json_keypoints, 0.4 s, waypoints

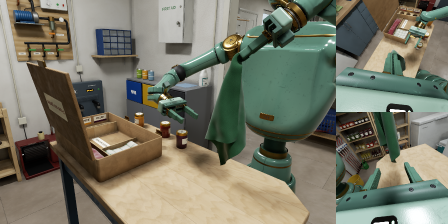R 465 -164 178, 7 96 -26, 100 -7 -1, 66. L 476 42 418, 43 -62 -66, -90 -30 -31, 2. Base. Camera 1045 343 438, -65 -70 -30, -73 68 1
{"right": {"points": [456.8, -279.4, 208.7, 422.1, -160.6, 178.2, 507.7, -166.8, 177.5]}, "left": {"points": [424.1, 116.2, 496.8, 465.8, 38.7, 414.6, 485.5, 45.1, 421.4]}, "base": [0.0, 0.0, 0.000]}

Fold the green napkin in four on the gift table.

{"left": {"points": [430.5, 121.8, 497.0, 462.7, 39.7, 414.9, 481.6, 43.3, 421.2]}}
